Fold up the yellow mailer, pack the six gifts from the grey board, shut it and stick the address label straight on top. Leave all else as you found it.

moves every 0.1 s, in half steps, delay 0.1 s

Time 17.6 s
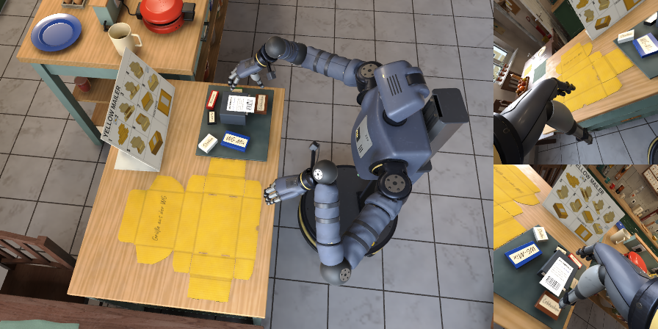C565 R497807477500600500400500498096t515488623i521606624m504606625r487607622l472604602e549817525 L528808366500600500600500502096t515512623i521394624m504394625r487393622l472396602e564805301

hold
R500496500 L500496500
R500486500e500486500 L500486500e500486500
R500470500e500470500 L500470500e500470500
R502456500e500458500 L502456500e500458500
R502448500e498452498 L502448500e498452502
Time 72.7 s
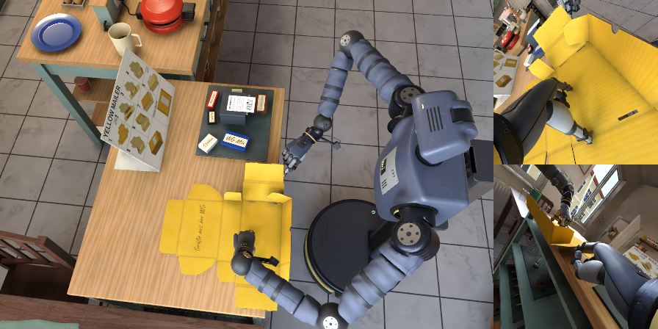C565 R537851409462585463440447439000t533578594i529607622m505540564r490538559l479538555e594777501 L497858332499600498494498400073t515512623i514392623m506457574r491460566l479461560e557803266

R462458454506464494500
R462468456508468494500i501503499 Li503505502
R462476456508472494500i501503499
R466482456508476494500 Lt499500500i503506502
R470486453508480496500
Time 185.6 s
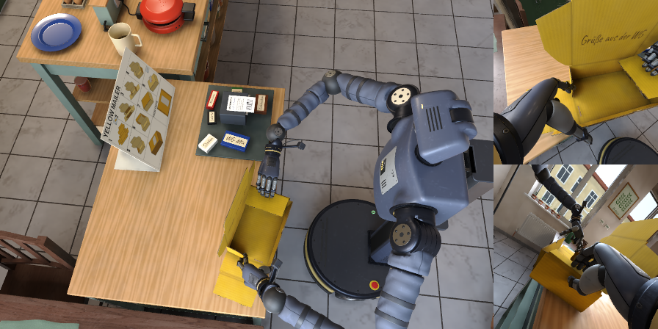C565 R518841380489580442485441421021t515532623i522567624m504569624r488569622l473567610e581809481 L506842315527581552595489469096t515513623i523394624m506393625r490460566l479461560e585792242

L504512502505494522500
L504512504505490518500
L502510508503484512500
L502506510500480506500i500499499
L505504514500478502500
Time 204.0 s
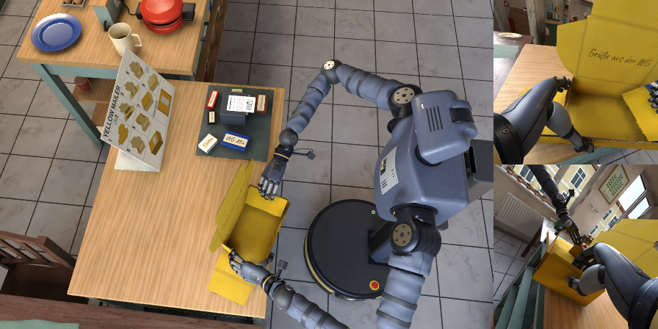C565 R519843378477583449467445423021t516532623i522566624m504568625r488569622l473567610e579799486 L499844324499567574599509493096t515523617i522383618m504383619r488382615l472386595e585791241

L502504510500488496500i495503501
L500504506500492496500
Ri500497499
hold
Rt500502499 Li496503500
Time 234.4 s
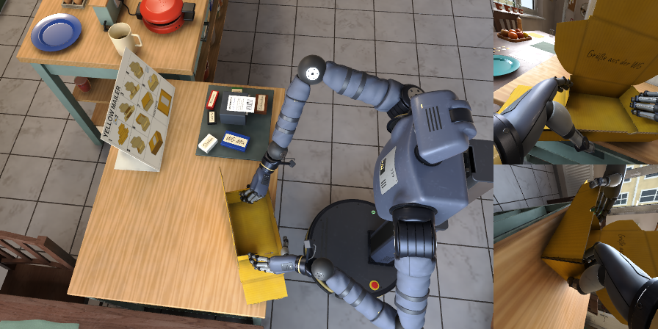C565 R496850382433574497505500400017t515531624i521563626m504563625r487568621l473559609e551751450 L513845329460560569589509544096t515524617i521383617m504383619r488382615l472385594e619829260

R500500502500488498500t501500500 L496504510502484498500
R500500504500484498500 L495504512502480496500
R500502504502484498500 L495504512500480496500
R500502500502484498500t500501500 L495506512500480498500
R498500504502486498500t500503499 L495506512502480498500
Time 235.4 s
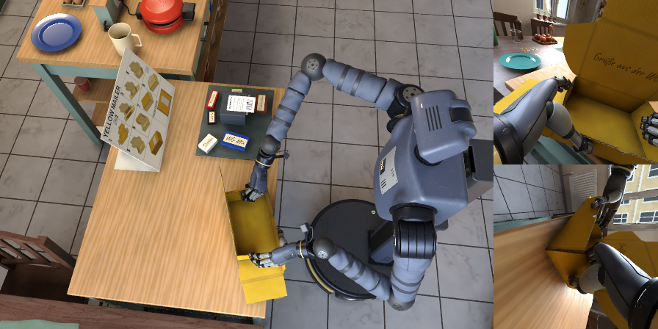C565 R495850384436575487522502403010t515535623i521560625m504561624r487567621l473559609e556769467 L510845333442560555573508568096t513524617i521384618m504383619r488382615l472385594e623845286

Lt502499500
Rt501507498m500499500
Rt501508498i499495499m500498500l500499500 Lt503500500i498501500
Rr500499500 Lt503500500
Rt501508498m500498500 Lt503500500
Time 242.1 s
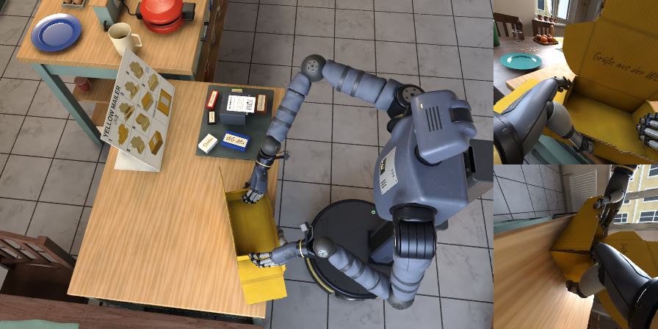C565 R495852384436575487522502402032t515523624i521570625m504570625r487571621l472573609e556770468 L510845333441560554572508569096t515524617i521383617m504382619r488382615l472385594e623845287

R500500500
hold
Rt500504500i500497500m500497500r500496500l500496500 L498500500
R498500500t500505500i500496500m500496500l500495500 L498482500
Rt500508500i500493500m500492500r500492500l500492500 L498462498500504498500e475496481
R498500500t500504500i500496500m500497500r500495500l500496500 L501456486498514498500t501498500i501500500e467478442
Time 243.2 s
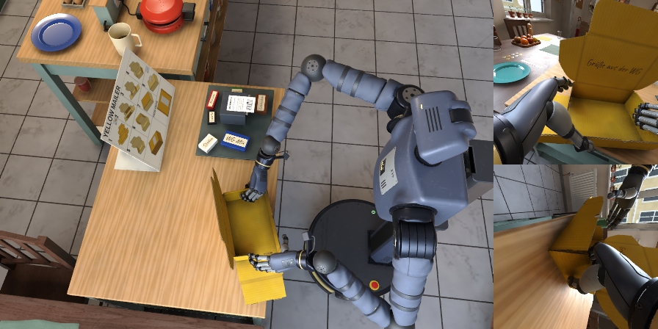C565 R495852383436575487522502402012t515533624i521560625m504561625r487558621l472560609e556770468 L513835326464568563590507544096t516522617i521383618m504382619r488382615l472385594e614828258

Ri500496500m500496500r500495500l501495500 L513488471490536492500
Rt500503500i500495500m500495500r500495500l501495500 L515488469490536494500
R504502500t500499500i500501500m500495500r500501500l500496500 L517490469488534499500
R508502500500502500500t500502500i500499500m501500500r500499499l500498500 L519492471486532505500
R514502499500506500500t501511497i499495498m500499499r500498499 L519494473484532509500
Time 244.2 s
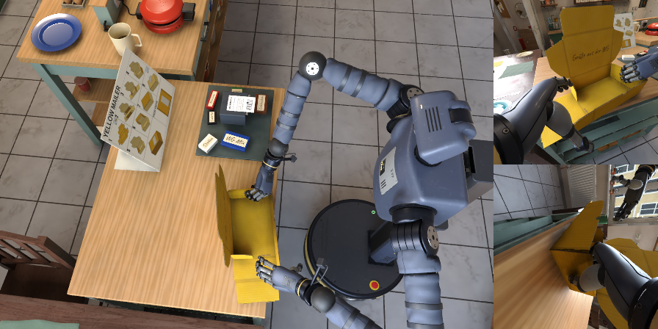C565 R502852384435575492513502401004t515537624i520556625m504556625r487554622l472553609e552752455 L524832311493584554596520482096t516522617i521383618m504382619r488382615l472385594e615784234

R532500504500514500500t502521492i500487495m500494498e502488496 L523498479483530515500e532528508
R532500504500514500500e502494502 L523498479483532515500e533536510
R532500502500512500500e502496502 L523498477483532515500e531540515
R530500501500512500500e500498500 L523500475485532515500e525534513
R528500501500512500500e500498500 L523500477485532515500
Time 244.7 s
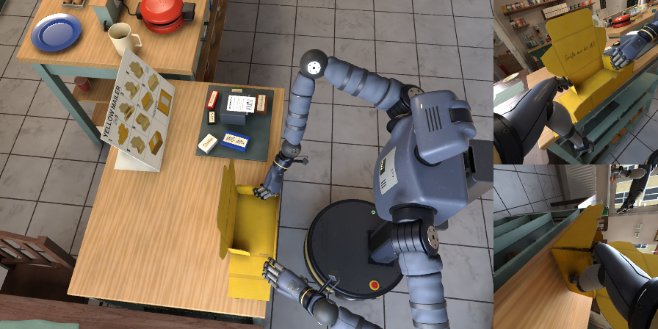C565 R509852385434575500503502400004t516537624i522556625m504555625r488554622l473553609e553750455 L529831305495590543585526455096t516522617i521383618m504382619r488382615l472385594e622792236

R526498501500510500500e500498498 L523500477483530515500
R524498501500510500500e500498498 L523500479483530513500
R520500499500508500500 L523500479483530513500
R512500499500506500500 L523498477483530515500
R508500500 L523500475485530515500
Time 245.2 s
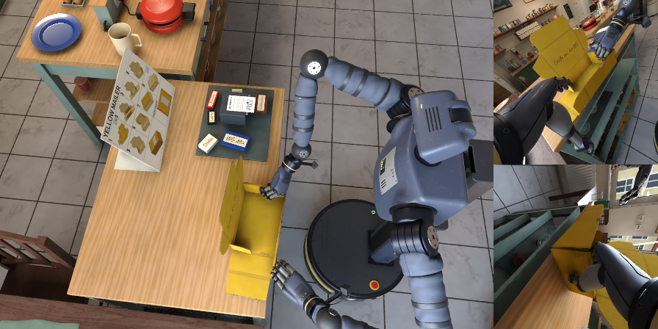C565 R515852386434575506494502400004t516537624i522556625m504555625r488554622l473553609e553749454 L535832299493595530565528429096t516522617i521383618m504382619r488382615l472385594e626796238

L523500477485532513500
L521498479485530513500
Rr500496498 L511500487490518508500
L504500496
hold
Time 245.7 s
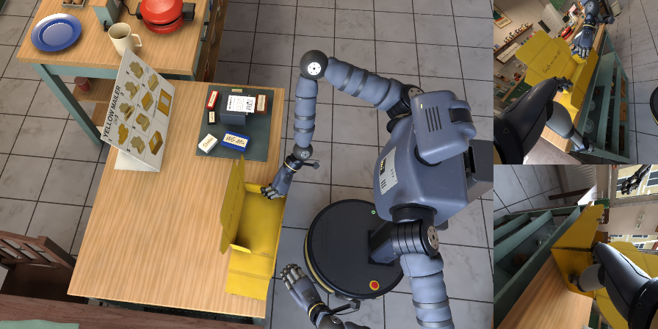C565 R516852386435575506493502400004t516537624i522556625m504555625r487553622l473553609e552749453 L540832293488597522544525414096t516522617i521383618m504382619r488382615l472385594e629798240

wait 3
Lt504498501i500498499
Lt532477505i502491495m500494499r499498499
Lt557446496i503484490m500485496r498490496l498499499
Lt556418476i504481486m500471488r497483491l494497497
Lt521408458i503487489m501473486r496483490l491494494
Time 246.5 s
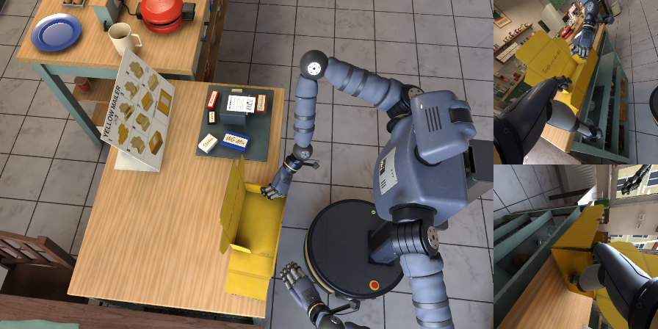C565 R516852386435575506493502400004t516537624i522556625m504555625r487553621l473553609e552749453 L540832293489597522545524414096t550500622i523374613m504375618r487378614l472385595e629798240

Lt483425461i502493493m501485490r497485488l491492491
Lt474458478i502494493m500495495r498490491
Lt484486495i501497497m500500499
Lt493502506i502506506m500520514r500508507l499500500
Rt500521491l499500500 Lt492510513i502514513m500577519r503551524l501522513
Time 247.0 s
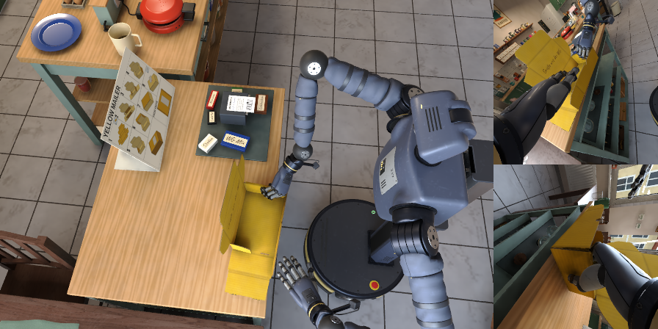C565 R516852386435575506493502400004t516537624i522556625m504555625r487553621l473553609e552749453 L540832293489597522545524414031t560399576i527358598m504349604r483355598l462380589e629798240

Lt485516515i502526519m501605481r506595502l510565510
Lt476517512m501580444r507591453l516579476
Lt482512506m501532449r504550442l512553454
Rt500521492r501496498l501499500 Lt491505502i500508504l507515461
Lt498503499m500500493r500500491l503500483
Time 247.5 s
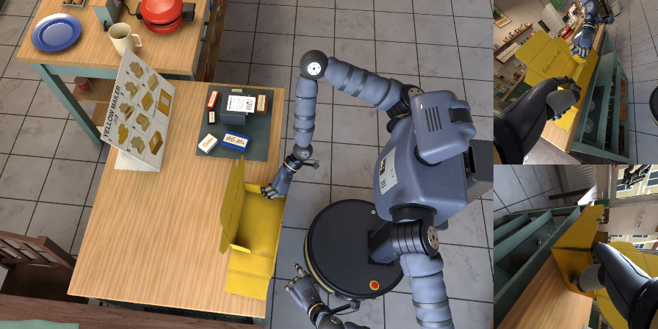C565 R516852386435575506493502400004t516537624i522556625m504555625r487553621l472553609e552749453 L540832293489597522545524414000t534419595i529385619m505461570r490464567l477463565e629798240

Lt500503500m500499495r500499494l501500494
Lm500499496l501500497
Lr500500498
R500498500500496500500 Lt499500500r500500499
R500498502500494500500
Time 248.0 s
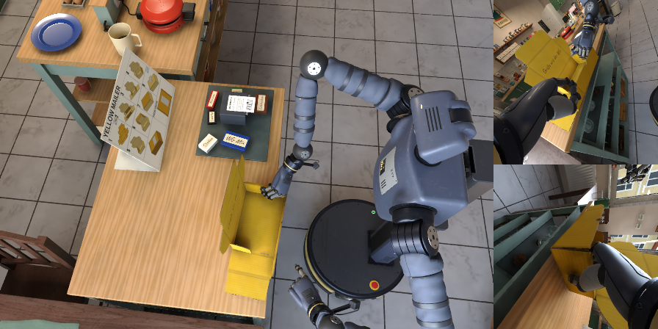C565 R516852386435575506493502400004t516537624i522556625m504555625r487553621l472553609e552749454 L540832293489597522545524414000t533422595i529390622m505460564r490463559l478463555e629798240

R500500502498492500500
R502500502498492500500
R500500502500492500500
R500500502500492500500
R500500500500492500500
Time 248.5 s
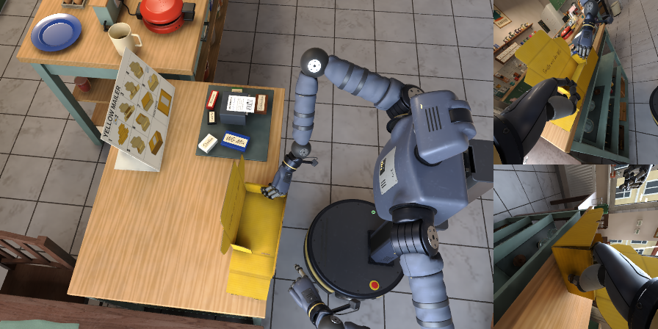C565 R516852386434575501500502400004t516537624i522557625m504555625r487553621l473552609e554750457 L540832293489597522545524414000t532422594i529390622m505460564r490463559l478463555e629798240

R500500500500494500500
R500500500
hold
hold
hold
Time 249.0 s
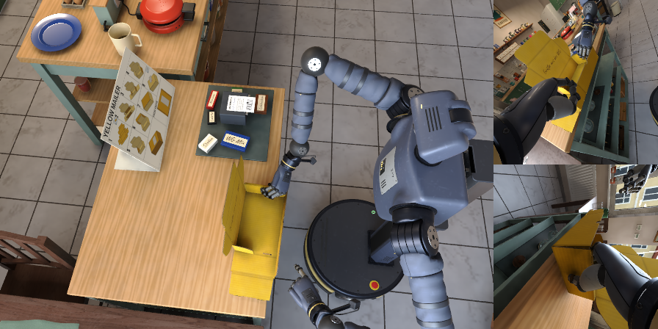C565 R516852386434575499503502400004t516537624i522557626m504555625r487553621l473552609e554750458 L540832293489597522545524414000t532422594i529390622m505460564r490463559l478463555e629798240

hold
R502498500
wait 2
R500500500
hold
Rt499524490i498484494m500494497
R502500500500498500500t500529487i498482492m500493496l500499500
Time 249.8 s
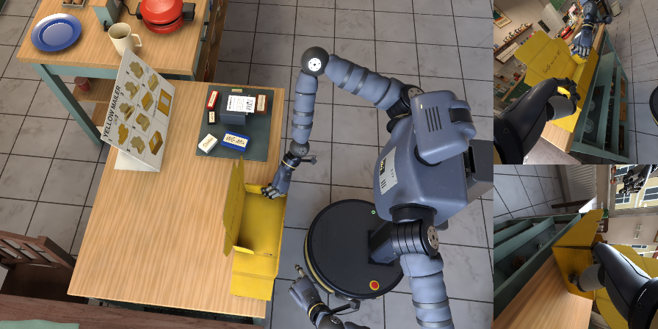C565 R516852386434576499503502400004t516537624i521557626m504555625r487553621l473552609e554750458 L540832293489597522545524414000t532422594i529390622m505460564r490463559l478463555e629798240

R504500500500496500500t501529486i499481491m501492496
R506500500500492500500
R508500502500490500500t500529486
R510502502500490500500
R508502502500490500500i492485493m500495497l501500500
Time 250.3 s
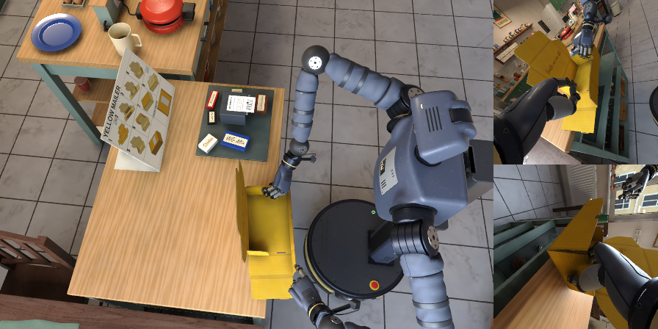C565 R517851386434575495510502401004t517535625i528554624m505554624r487553621l472552609e555751461 L540832293489597522545524414000t532422594i529390622m505460564r490463559l478463555e629798240

R506500500500492500500
R504500500500494500500t499524490i493486494m500496498r501497499
Rt500508498i500495498m500498499r500499500l500499500
Rt501498501i504499500m501500500r500500499l499500500
Rt501497500i504501499m500501500r500502500l500502500
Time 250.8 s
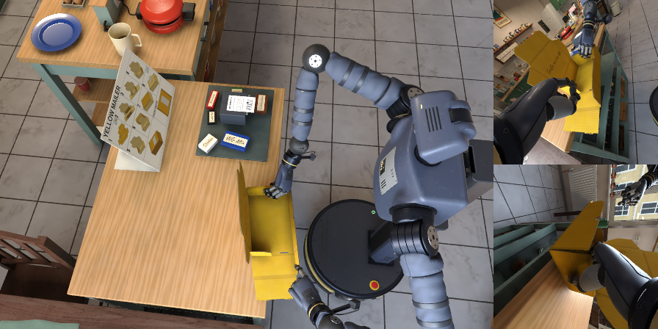C565 R518852385434575492514502401006t516534625i526556625m505555625r487554621l472553610e555752462 L540832293489597522545524414000t532422594i529390622m505460564r490463559l478463555e629798240

Rt501497500i503502500m500503500r500503500l500504500
Rt500496499i502503499m500504499r500505500l500505500
Ri499505500m500505500r500507500l500510500
Rt499499500i495505501m499504501l499508500
Rt499498500i495506501m499506501r500507501l501507500
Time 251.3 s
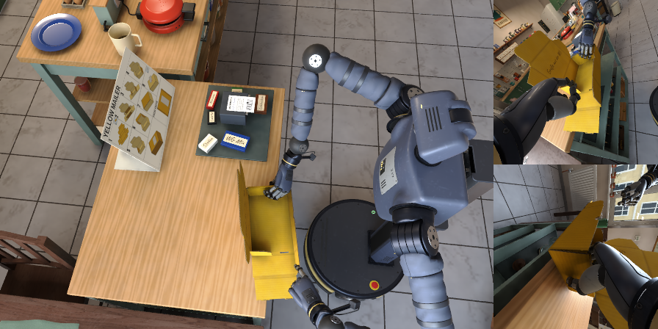C565 R518852386434575492514502401016t517530624i528560625m505560624r487560621l472561610e555752462 L540832293489597522545524414000t532422594i529390622m505460564r490463559l478463555e629798240

Rt499494500i497508500m499510500r500510500l501509500
Rt499494500i498507500m500508500r500508500l501508500
Ri498505500
Ri498502500
hold
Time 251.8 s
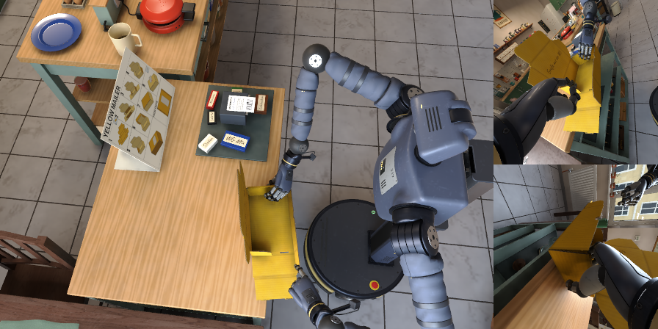C565 R518852386434575492514502401032t515524624i522570625m504570625r487571621l473572610e555752463 L540832293489597522545524414000t532422594i529390622m505460564r490463559l478463555e629798240

R500496500500500498500t500499500m500501500r500501500l500501500
R502482498503506488500
R502464496507514476500t500499500i500501500m500502500r500501500l500502500
R502456496509516472500t500499500
R500456498507516470500t500498500i500502500m500502500r500502500l500502500
R500456498500514468500
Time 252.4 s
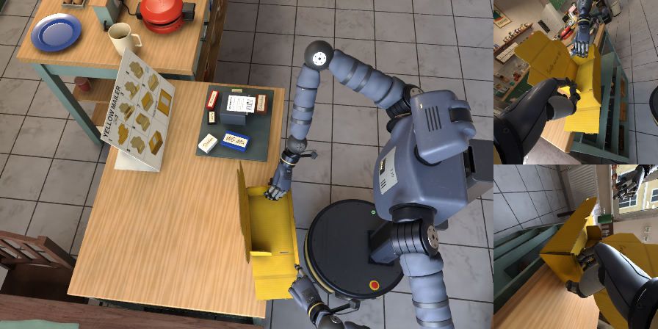C565 R519846385446584500507504400034t515523624i521571625m504572625r487572621l473574610e556740456 L540832293489597522545524414000t532422594i529390622m505460564r490463559l478463555e629798240

R498456498496514466500t500497500i500503500m500502500r500503500l500503500
R496460498492512466500
R492464490492512468500t500496500i500504500m500504500r500503500l500504500
R488474469492512468500t500492500i500508500m500508500r500508500l500507500
R483486445494512468500t500496500i500503500m500504500r500503500l500503500
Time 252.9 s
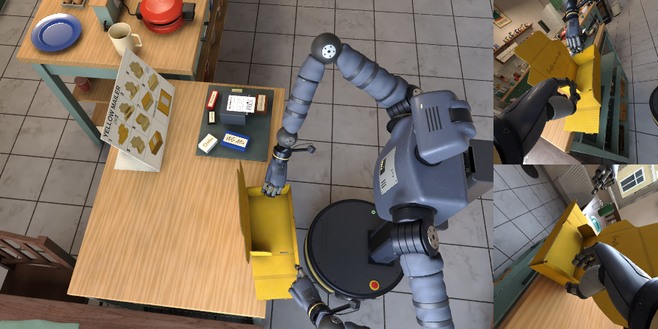C565 R519835384473596502496501400041t515519624i521575625m504575625r487576621l473578610e559731454 L540831293489597522545524414000t532422594i529390622m505460564r490463559l478463555e629798240

R483504429494510468500t500490500i500509500m500509500r500509500l500509499e466542460
R482522427497510472500t500497500i500503500m500503500r500503500l500503500e462558460
R490552452497506482500t500490500i500510500m500510500r500510500l500507499e467570474
R497572480498502492500t500492500i500508500m500508500r500508500l500505499e474576491
R500568498e482568505
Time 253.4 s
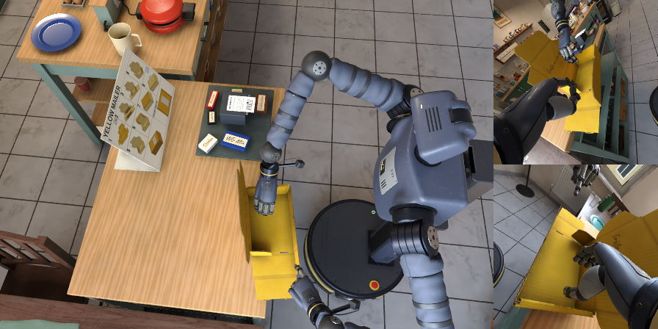C565 R516839368499600499487499401061t515509625i521585625m504585625r487586622l473587609e552743445 L540832293489597522545525414000t532422594i529390622m505460564r490463559l478463555e629798240

R498550502t500497500l500503499e490552510
R498530502
R500510500
hold
hold
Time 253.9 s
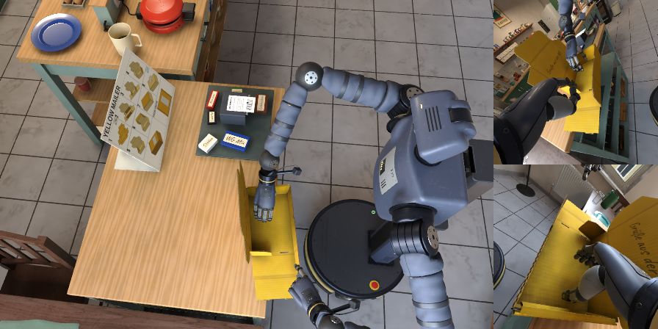C565 R516851368500600499487499401075t515502625i521591625m504592625r487592622l472593608e549754446 L540832293489597522545524414000t532422594i529390622m505460564r490463559l478463555e629798240

R500510500500490500500 L520510509498494500500
R496522502500478500500e497556516 L543520518498486502500e561530529
R496530502500478500500e497570518 L561526523498480504500e589554554
R496532502500484500500e499562512 L565532523496478504500e598568577
R498530500500490500500e500546504 L547550520496482504500e575554570
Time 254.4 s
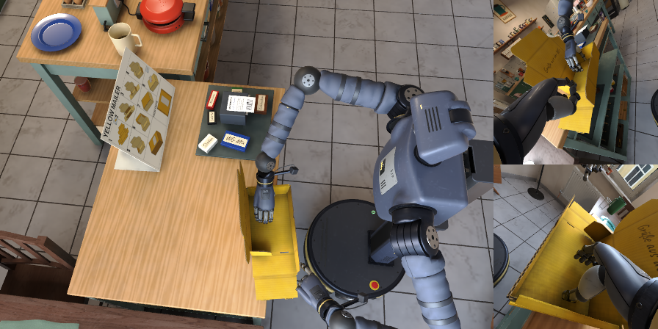C565 R515855368500600499500499400075t515502625i521591625m504592625r487592622l472593608e548766449 L549836297485597519553524419000t532422594i529390622m505460564r490463559l478463555e646808250

R500524500e500532504 L517566515496490502500e540532542
R500524502e502520504 L482566507494496500500
L454552502494498498500
L436528501496500496500
Rt499502500i499501500 L430508505502504494500
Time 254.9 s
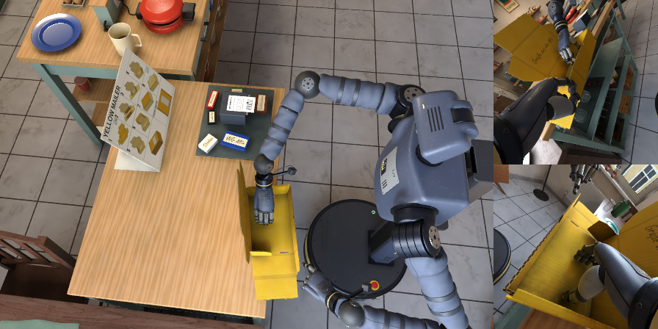C565 R515857368500600499502499400076t516500624i522591625m504591625r487592622l472593608e548769449 L548851299482598513559521422000t532422594i529390622m505460564r490463559l478463555e642814253

Rt499503500m500502501 L429498517506508492500
R500524504t498503500 L433496529507512488500
L444496543507516488500i499499499
Rm500502502 L454498552507518488500i499498499
Rt498504501i499500500 L475502561507518488500
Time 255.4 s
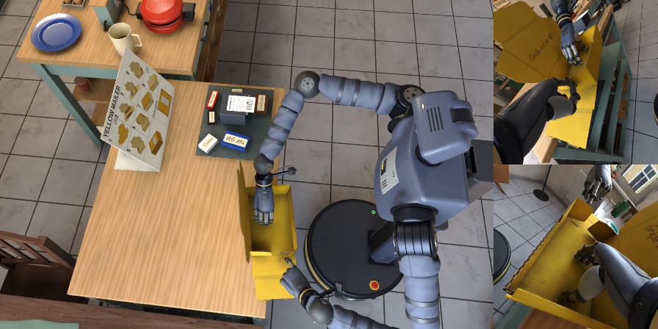C565 R515857368500600499502499400076t516500624i521592625m504591625r487592622l472593608e548769449 L534850305492598519553520418000t532422594i529392622m505460564r490463559l478463555e621814247

L493506566508520490500i499496499
Rt497505501m500503502 L511510564508520492500
L527510555506518492500i500497499
Rt497505500i501500500 L534508540504514494500
Rt497505500m500504501 L533506526502512496500i502499499
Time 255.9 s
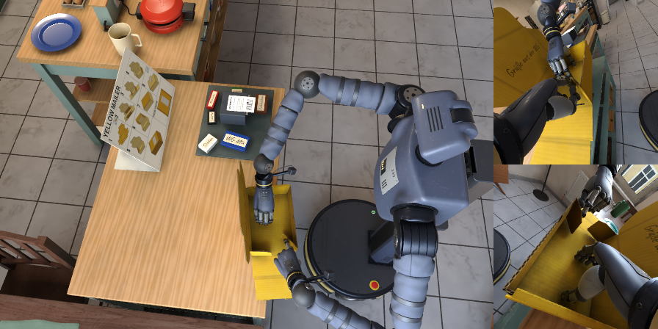C565 R515857368499600499502499400076t516500625i520592625m504591625r487592622l472593608e548769449 L535852322505597524540520410000t532422594i527389621m505460564r490463559l478463555e607817249

Rt497506500 L523506513502508496500i501501500
R498524504500500500500m498503501
Lt502501501i500502501
Rm497502502 L494500500
Rt498506501 L480488491498494502500
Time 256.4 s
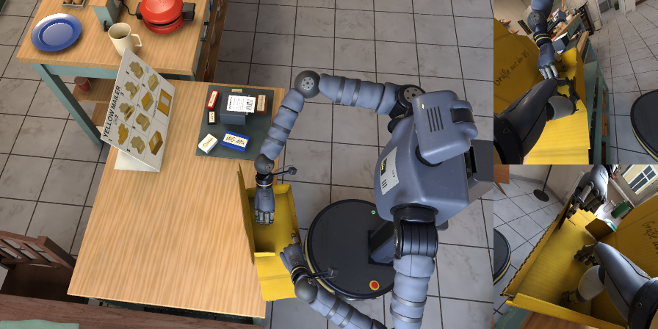C565 R515857368499600499503499400077t515501624i521592625m506593625r487592622l472593608e549769449 L540852325509596525535521409000t532421594i528390621m505460564r490463559l478463555e607817249

Rm497501502 L465472480496488506500t502501501
Rm496501501 L465450472497482512500
Rm497500501 L478436465499478516500t499500500e533476482
Rt499504500i500499500m498501500 L505448448501478518500t499500500e574484488
Rt500507500i500497500m499499500 L525470429503478518500e608500505
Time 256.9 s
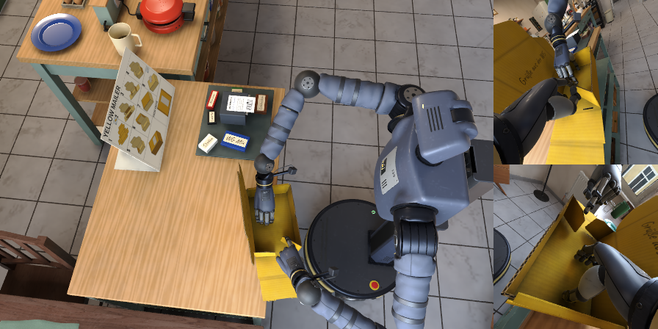C565 R515857368499600499503499400076t515501625i521592625m504593626r487592622l472593608e549769449 L534840318496597524546524414000t533422595i528391622m505460564r490463559l478463555e614813246

Rt500510501i500495501m500498500 L534498418505478514500
Rt500509500i500497500m500497500 L534520416505480512500
Rt500507500i500499500 L528544425504482510500
Rt500505500 L523558435506484508500
R498524504i499500500 L517556447506486504500
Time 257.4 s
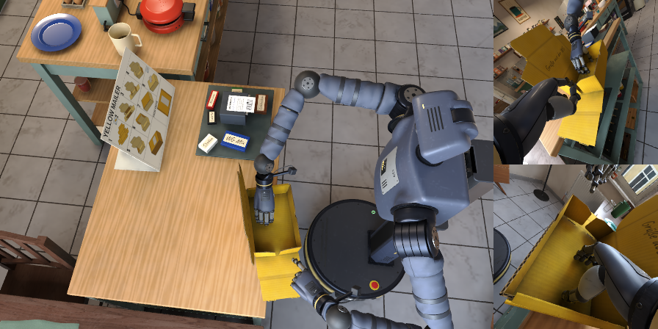C565 R515857368499600499503499400076t515501624i522590625m505594625r487592622l472593608e548769449 L542842299480594526556533424000t533422595i529391622m505460564r490463559l478463555e639817254

Rt500504501 L510544461504490502500
Rt500503501i499501500 L503526480
Rm499498501 L498512494500498500500
hold
Rt499502500
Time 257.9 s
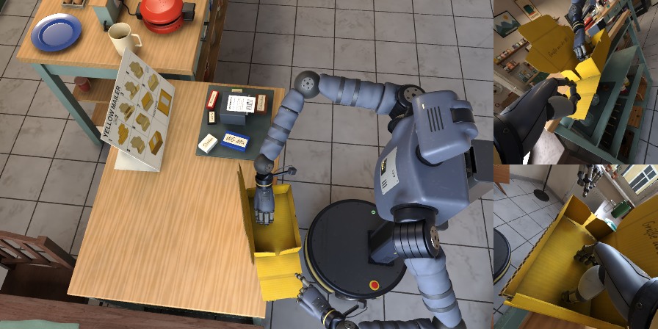C565 R515857367499600499503499400076t516501624i521589625m505593625r487592622l472593608e548769449 L545851291475593528561538430000t533422595i529391622m505460564r490463559l478463555e647820261

hold
Ri500501500
L494502500
L490502500
hold
hold
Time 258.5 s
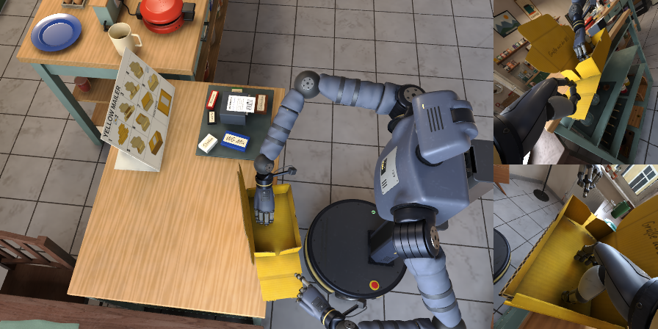C565 R515857367499600499503499400076t516500624i521590625m505593625r487592622l472593608e548769449 L544851291475593528561537430000t533422595i529391622m505460564r490463559l478463555e646820260

hold
L520518497504492504500
L546538492508484510500
L565552487513476513500
L569558487515472515500
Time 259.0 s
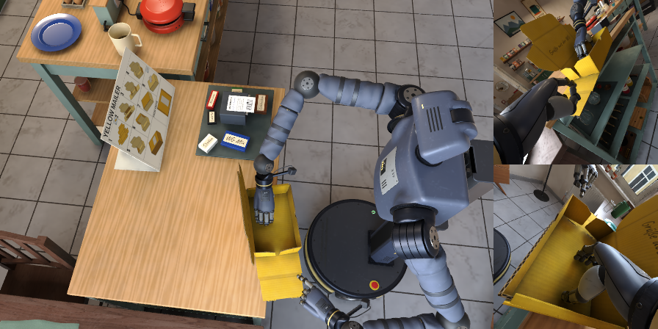C565 R515857367499600499503499400076t516500624i521590626m505593625r487592622l472593608e549769449 L549855290470591529563542435000t533422595i529391622m505460564r490463559l478463555e654822267

L552566494513476513500
L526566499511482512500
L494556504508488508500
L470542505504492506500e480520509
L454522504e473514481
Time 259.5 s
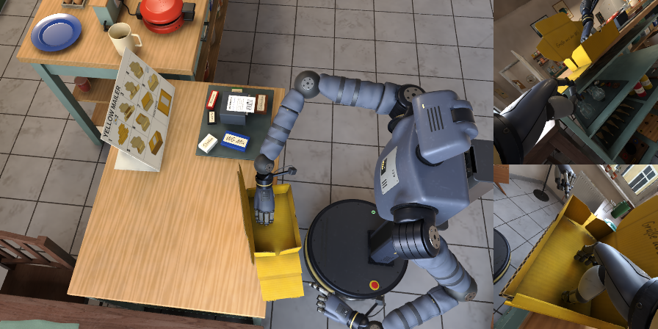C565 R515857367499600499503499400076t515501624i521590626m504593625r487592622l472593608e548769449 L560870289454583531568556453000t533422595i529391622m505460564r490463559l478463555e665828292

L450502500
L462472500500502498500
L480448503500504498500
L488436507498510498500i500498499
L486434511496516496500
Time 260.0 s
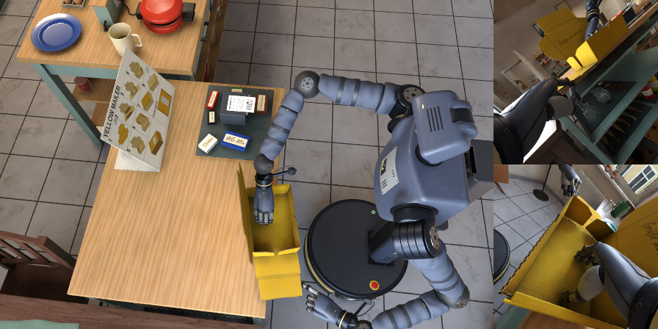C565 R515857367499600499502499400077t516500624i521591625m504592625r487592622l472593608e548769449 L551865290453582532567557453000t533422595i529392622m505460564r490463559l478463555e660828283

L483434515496522494500
L479436521496524494500i499496499
L475440527496528494500i499496498
L470446535496532492500i499496498
L464456542494534492500i500496498
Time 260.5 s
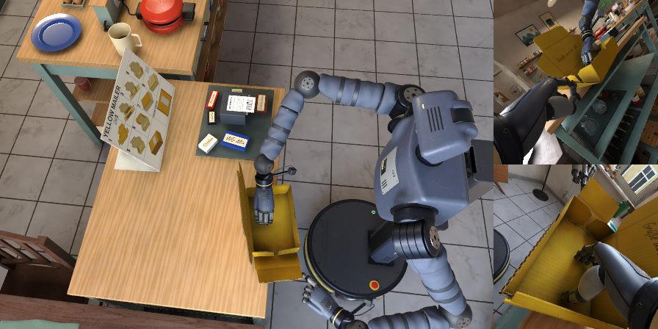C565 R515857367499600499502499400077t516500624i521591625m503592625r487592622l472593608e548769449 L547848295465586538557551436000t533422595i528391622m505460564r490463559l478463555e650822265

L458464546494534494500i500497499e410482428
L454470550494534494500
L456476552492532494500
L464482546490524494500
L474490541488516495500
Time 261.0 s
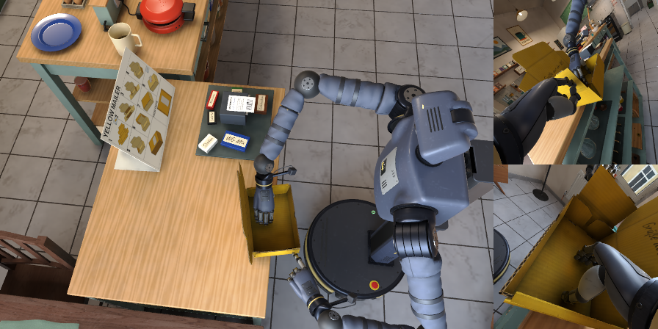C565 R515857367499600499502499400077t516500624i521591625m504592625r487592622l472593608e549769449 L538840307481590540539544419000t533422595i528390621m505460564r490463559l478463555e629818251

L484498539488508495500i501498500
L488504539486502495500
L490516537486500495500
L492526534486498495500
L493532524486498495500
